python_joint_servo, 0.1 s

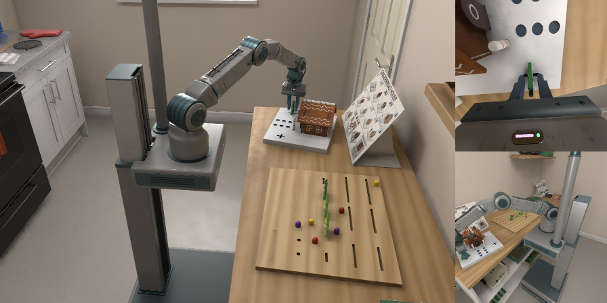R joints -53 65 3 56 -3 59 160, 456 554 58, 0 0 -100, -97 24 0, 25. Torso joints 602. Base. Camera 359 -1272 984, -10 83 -55, 99 11 -1
arm.servo_j([-0.929, 1.134, 0.048, 0.978, -0.052, 1.028, 2.787])
arm.gripper.move(0.025)
torso.move(0.602)
base.move(0.000, 0.000, 0.000)

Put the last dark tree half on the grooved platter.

arm.servo_j([-0.929, 1.123, 0.048, 0.978, -0.051, 1.038, 2.786])
